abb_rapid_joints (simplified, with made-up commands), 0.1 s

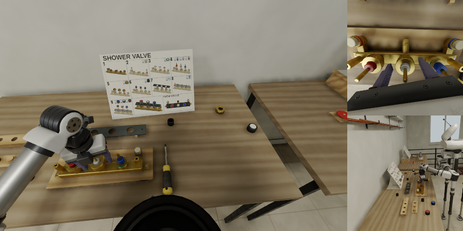R joints -105 82 79 132 89 103 -40, 510 231 72, 1 0 -100, 24 -97 0, 69. Torso joints 594. Base. Head -6 47. Camera 249 -8 565, 68 -7 -73, -10 -100 0
MoveAbsJ [-105.4,82.4,79.2,132.2,88.7,102.9,-40.0], v10, fine, tool0;
g_MoveTo 68.9;
Set_torso [593.9];
Set_base [0.0,0.0,0.0];
Set_head [-5.7,46.9];

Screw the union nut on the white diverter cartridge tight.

MoveAbsJ [-105.3,82.4,79.2,132.3,88.6,102.9,-40.2], v10, fine, tool0;
g_MoveTo 28.9;
Set_base [0.0,0.1,0.0];
